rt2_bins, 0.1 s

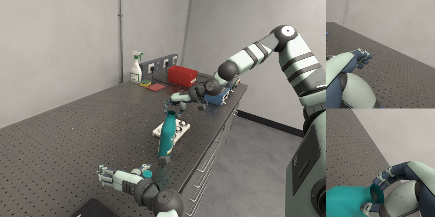R 554 -140 233, 24 3 -97, 95 19 24, 33, tips 15 16 104, 21 61 106, 5 63 105, -8 36 47. L 541 160 191, 61 -72 -34, -77 -64 -1, 81, tips 12 31 89, 18 -110 89, 3 -111 91, -11 -111 88. Camera 263 469 620, 42 -77 -48, -85 -52 9

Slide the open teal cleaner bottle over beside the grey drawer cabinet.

0 128 129 137 128 128 129 97 127 126 128 128 130 128 128 132 128 128 127 129 128 128 128 128 128 128 0 128 128 128 128 128 128 128 128 128 128 128 128
